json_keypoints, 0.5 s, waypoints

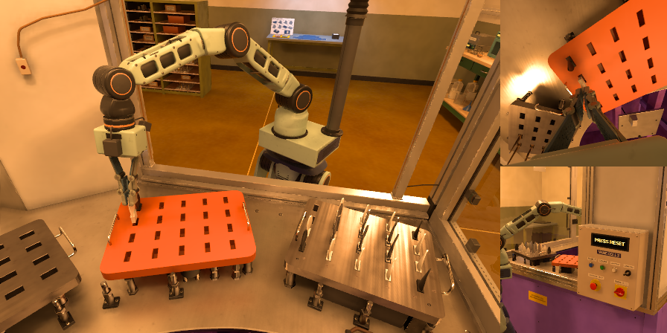R 704 -54 180, 15 9 -98, -55 83 0, 4. Base. Camera 946 520 637, -66 -52 -54, -63 77 3
{"arm": {"points": [686.2, -64.9, 298.1, 710.7, -63.7, 180.0, 697.3, -43.5, 179.9]}, "base": [0.0, 0.0, 0.000]}

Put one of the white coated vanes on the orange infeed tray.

{"arm": {"points": [684.8, -64.6, 291.1, 708.2, -61.8, 173.0, 697.2, -45.1, 172.9]}, "base": [-0.1, -0.1, 0.000]}
